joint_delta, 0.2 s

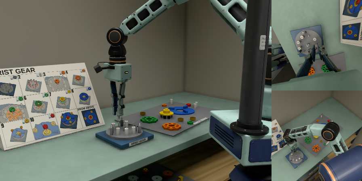R joints -33 40 30 92 -23 54 -58, 347 433 103, 0 1 -100, 78 63 0, 13. Torso joints 381. Base. Camera -691 492 386, 97 -12 -19, -12 -99 0

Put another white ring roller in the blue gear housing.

R500505497503497491502497 B500500500
